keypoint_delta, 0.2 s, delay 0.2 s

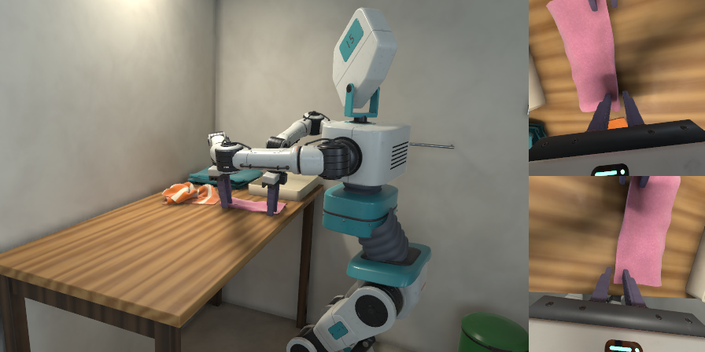R 46 472 1436, -2 98 18, 37 -16 92, 27. L -131 471 1511, 14 98 11, -37 16 -91, 28. Base. Camera 1290, 1 23 97, 100 -4 0

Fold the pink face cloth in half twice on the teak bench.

R500501500502500505498502496 L500500500503499506497502494
